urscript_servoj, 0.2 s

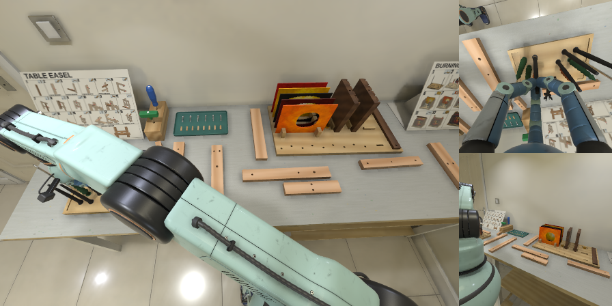R joints -66 61 40 -6 76 13, 275 638 191, 1 1 -100, 57 82 2, 0, tips 0 -5 145, 7 4 146, -9 6 146. Torso joints 302. Base. Camera 40 213 742, 54 3 -84, 5 -100 0
servoj([-1.1596, 1.0641, 0.6965, -0.1031, 1.3253, 0.2191])
rq_move(254)
set_thumb([0.000, -0.005, 0.145])
set_index([0.007, 0.004, 0.146])
set_middle([-0.009, 0.006, 0.146])
set_torso([0.302])
set_base([0.000, 0.000, 0.0000])

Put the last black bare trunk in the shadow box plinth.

servoj([-1.1596, 1.0633, 0.7044, -0.1034, 1.3180, 0.2199])
rq_move(247)
set_thumb([-0.001, 0.004, 0.140])
set_index([-0.014, -0.002, 0.132])
set_middle([0.013, -0.003, 0.132])
